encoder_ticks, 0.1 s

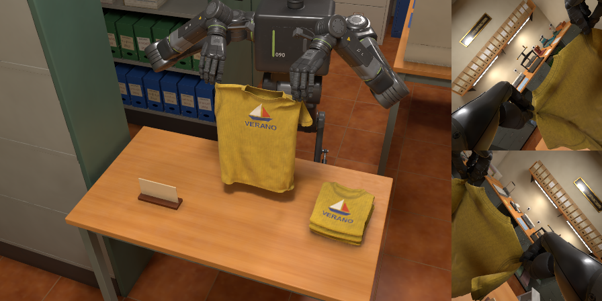R joints 84 45 -43 124 54 -101 41, 463 -192 466, 38 -10 -92, 91 24 34, 0, tips 13 46 122, 22 50 126, 3 45 124, -13 46 122, -28 49 109. L joints 78 23 -39 110 47 -96 26, 507 65 466, 38 -4 -92, -79 50 -35, 0, tips 14 -40 124, 23 -51 126, 4 -51 127, -13 -47 122, -28 -49 110. Torso joints 357. Base. Camera 1717 157 1260, -75 -20 -64, -22 98 -5
3001,2562,1557,3455,2661,896,2515,0,13,46,122,22,50,126,3,45,124,-13,46,122,-28,49,109,2941,2314,1603,3303,2584,958,2346,0,14,-40,124,23,-51,126,4,-51,127,-13,-47,122,-28,-49,110,357,0,0,2048

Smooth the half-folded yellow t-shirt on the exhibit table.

3002,2563,1557,3456,2661,896,2516,0,22,81,98,18,23,111,6,36,118,-13,46,122,-28,49,109,2941,2315,1603,3303,2584,957,2345,0,21,-83,97,17,-23,111,6,-35,118,-13,-48,122,-28,-49,110,357,0,0,2048
